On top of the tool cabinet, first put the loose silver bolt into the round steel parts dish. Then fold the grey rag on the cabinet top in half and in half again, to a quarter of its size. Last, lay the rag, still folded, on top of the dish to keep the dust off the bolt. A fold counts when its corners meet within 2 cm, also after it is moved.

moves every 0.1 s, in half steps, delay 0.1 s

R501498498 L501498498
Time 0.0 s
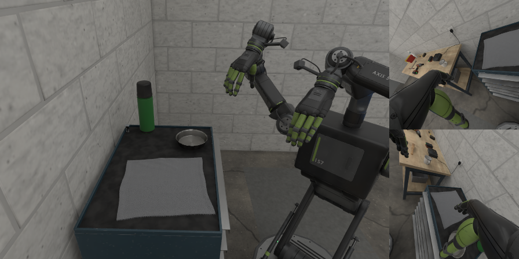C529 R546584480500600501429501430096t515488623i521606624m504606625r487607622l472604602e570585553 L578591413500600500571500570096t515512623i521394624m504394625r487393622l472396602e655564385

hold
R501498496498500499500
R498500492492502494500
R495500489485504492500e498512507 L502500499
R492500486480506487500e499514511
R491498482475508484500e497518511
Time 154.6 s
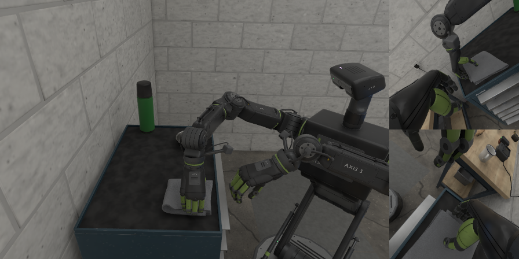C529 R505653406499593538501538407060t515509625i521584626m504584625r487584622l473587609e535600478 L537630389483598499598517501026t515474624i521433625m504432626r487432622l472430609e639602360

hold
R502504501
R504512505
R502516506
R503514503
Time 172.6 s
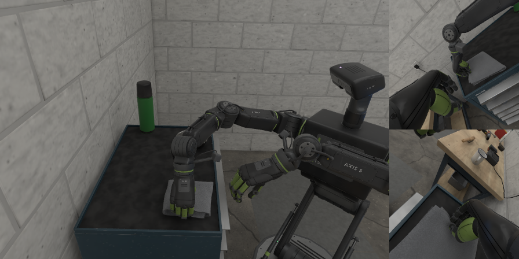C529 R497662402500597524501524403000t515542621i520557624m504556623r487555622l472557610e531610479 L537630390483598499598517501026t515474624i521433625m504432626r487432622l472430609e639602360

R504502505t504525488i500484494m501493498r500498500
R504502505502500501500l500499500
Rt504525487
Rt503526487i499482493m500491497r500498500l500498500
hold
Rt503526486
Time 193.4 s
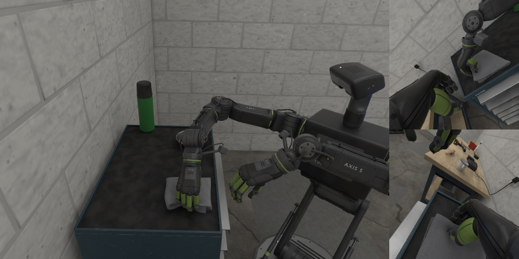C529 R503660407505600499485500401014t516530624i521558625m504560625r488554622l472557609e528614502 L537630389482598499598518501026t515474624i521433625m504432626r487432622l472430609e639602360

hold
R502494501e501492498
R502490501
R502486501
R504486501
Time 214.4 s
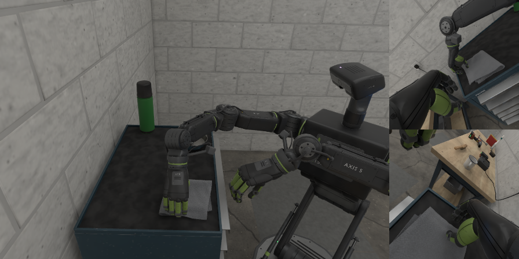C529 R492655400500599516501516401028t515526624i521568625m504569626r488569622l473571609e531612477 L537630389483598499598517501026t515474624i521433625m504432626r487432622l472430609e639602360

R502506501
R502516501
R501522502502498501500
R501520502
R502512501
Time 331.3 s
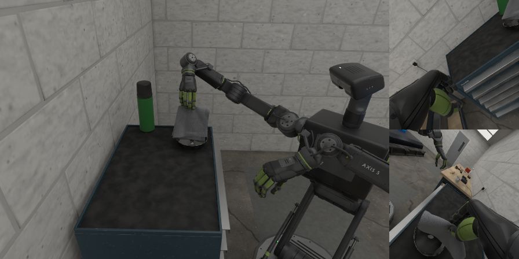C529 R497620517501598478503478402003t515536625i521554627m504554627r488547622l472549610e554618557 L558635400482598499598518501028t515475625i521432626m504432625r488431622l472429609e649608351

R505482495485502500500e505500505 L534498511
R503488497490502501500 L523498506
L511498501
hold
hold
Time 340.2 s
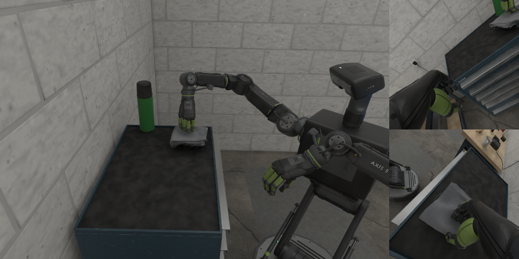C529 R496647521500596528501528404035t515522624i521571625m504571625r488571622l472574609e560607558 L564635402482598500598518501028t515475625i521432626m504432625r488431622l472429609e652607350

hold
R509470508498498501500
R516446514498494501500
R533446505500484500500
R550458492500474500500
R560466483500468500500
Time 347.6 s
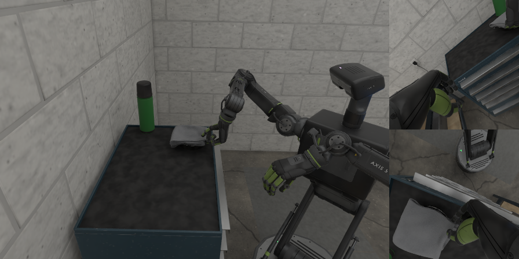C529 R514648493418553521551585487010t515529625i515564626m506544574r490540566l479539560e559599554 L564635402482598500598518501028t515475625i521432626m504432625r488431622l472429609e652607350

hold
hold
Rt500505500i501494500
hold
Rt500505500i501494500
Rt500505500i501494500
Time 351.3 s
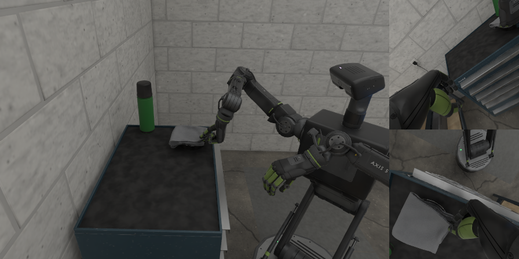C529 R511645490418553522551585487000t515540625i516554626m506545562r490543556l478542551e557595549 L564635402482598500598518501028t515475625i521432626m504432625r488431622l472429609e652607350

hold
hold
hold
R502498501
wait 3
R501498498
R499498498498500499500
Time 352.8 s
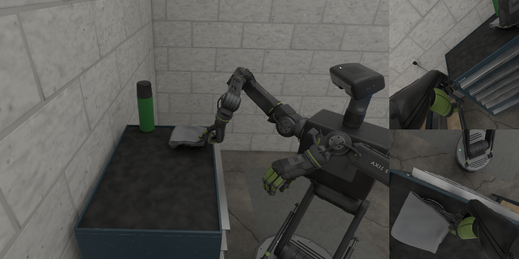C529 R510645490418554521552584486000t515540625i516554626m506545563r490543556l478542551e556596549 L564635402482598500598518501028t515475625i521432626m504432625r488431622l472429609e652607350

R503496497502500501500t499496499i497505499m500498508r500497508l501498506
Rt499492499i495510499m500500506r500498505l501498507
Rt501492499i497511498m500500506
R502496501m500500502r500500502l500499503
Rt500498500i499503500m500500502
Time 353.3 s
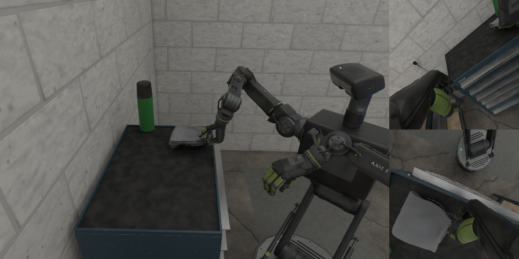C529 R510645489418553522551585487006t515532624i515562625m506544572r490540563l478540558e556595549 L564635402482598500598518501028t515475625i521432626m504432625r488431622l472429609e652607350

Ri500500501m500500502r500500502
R504498499i500499501r500500502
R510498493498500501500
R521496486
R525494485
R527492486
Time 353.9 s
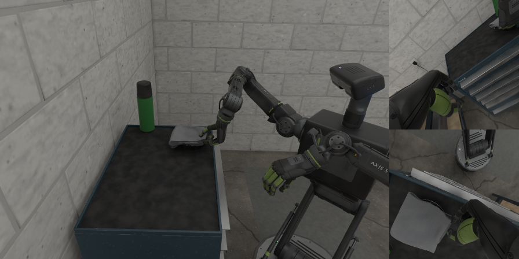C529 R512645488418553521551585487008t515531624i515563626m506543574r490540566l478539560e557594548 L564635402482598500598518501028t515475625i521432626m504432625r488431622l472429609e652607350

R528492488
R526490490
R526488490
R524488491
R517492495
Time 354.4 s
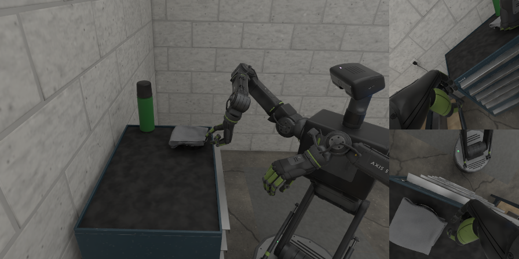C529 R518643485418553521551585487007t515531624i515563626m506543574r490540566l478539560e558590546 L564635402482598500598518501028t515475625i521432626m504432625r488431622l472429609e652607350

hold
hold
R502498499
R504494499t500495500i500505500
R515474500t500483500i500517500
R527452501498502499500t500474500i499526500
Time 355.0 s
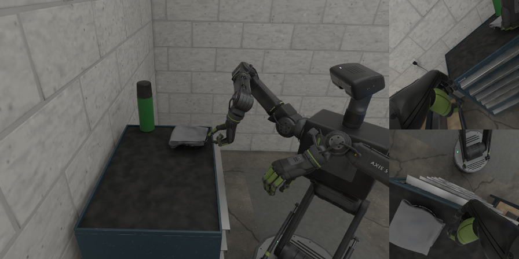C529 R520642484418553521551585487009t515530624i515564625m506544574r490540566l478539560e558589546 L564635402482598500598518501028t515475625i521432626m504432625r488431622l472429609e652607350

R531442506493506491500
R529446515492512486500
R524460520488516480500
R519472522485518477500t500499500
R513476523485520477500i501500500
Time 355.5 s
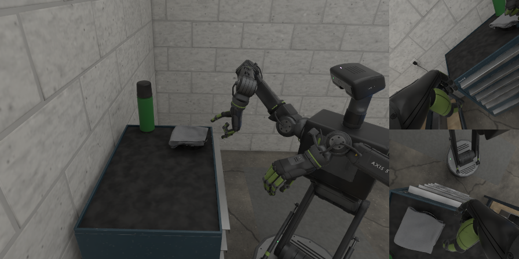C529 R527630487425562523558578477047t515504624i514589626m506544574r490540566l478539560e563588549 L565635402482598500598518501028t515475625i521432626m504432625r488431622l472429609e652607350

R513478523487520477500
R514478521487520477500
R514478521485520477500
R513480523485520477500e513510517
R513480523485520477500e523498516
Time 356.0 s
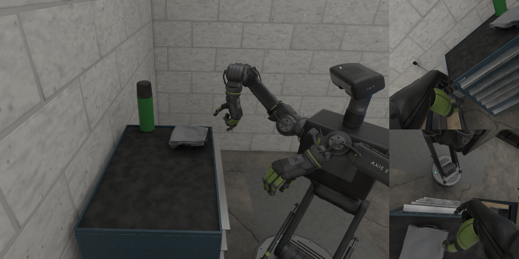C529 R531626493445580525567560456047t515504624i515589626m506544574r490540566l478539560e563594554 L565635402482598500598518501028t515475625i521432626m504432625r488431622l472429609e652607350

R513478523487520477500e521500515
R513478523487520477500e510512514
R513480525485520477500e506520515
R513480525485520477500
R513480523485520477500
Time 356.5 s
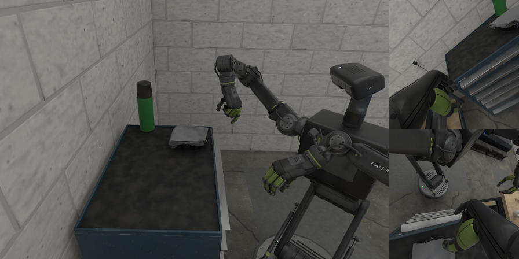C529 R535621500469593521568537437047t515504624i515589626m506544574r490540566l478539560e567596558 L565635402482598500598518501028t515475625i521432626m504432625r488431622l472429609e652607350

R513482523487518477500
R508488514492512486500
hold
R504496499
hold
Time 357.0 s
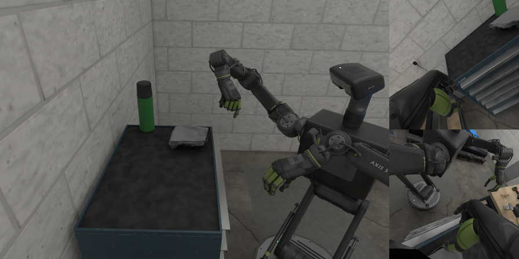C529 R537618505486598515564520426047t515504624i515589626m506544574r490540566l478539560e568600561 L565635403482598500598518501028t515475625i521432626m504432625r488431622l472429609e652607350

R502498499500500500500
hold
hold
hold
hold
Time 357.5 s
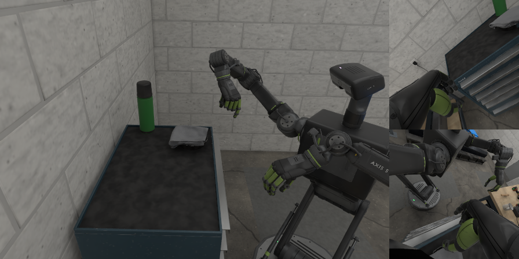C529 R537618505486598515564520426047t515504624i515589626m506544574r490540566l478539560e568600561 L565635402482598500598518501028t515475625i521432626m504432625r488431622l472429609e652607350

hold
hold
hold
hold
hold
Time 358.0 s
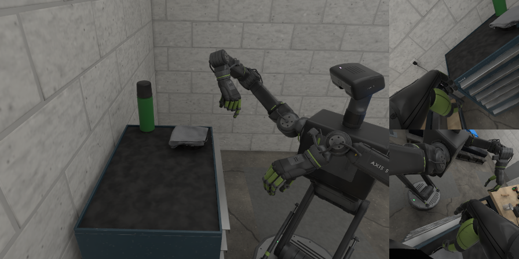C529 R537618504486598515564520426047t515504624i515589626m506544574r490540566l478539560e568600561 L565635402482598500598518501028t515475625i521432626m504432625r488431622l472429609e652607350

hold
hold
hold
hold
hold
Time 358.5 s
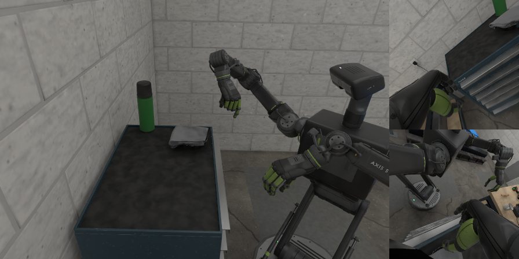C529 R537618505486598515564520426047t515504624i515589626m506544574r490540566l478539560e568600561 L565635402482598500598518501028t515475625i521432626m504432625r488431622l472429609e652607350

done
